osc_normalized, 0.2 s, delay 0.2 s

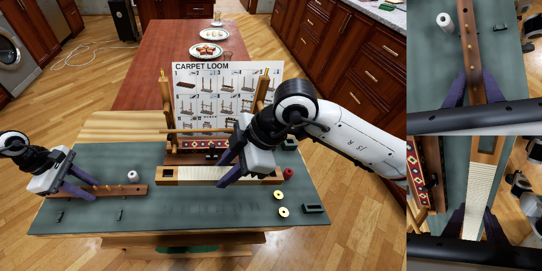R 391 -46 183, 3 38 -92, -100 -2 -4, 39. L 419 359 32, 1 -34 -94, -100 -3 0, 35. Base. Head 0 49. Camera 148 0 612, 66 0 -75, 0 -100 0

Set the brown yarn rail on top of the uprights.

[0.120, -0.006, 0.261, 0.000, 0.000, 0.000, 0.57, 0.000, 0.000, 0.000, 0.000, 0.000, 0.000, 0.63, 0.000, 0.000, 0.000, 0.000, 0.000]
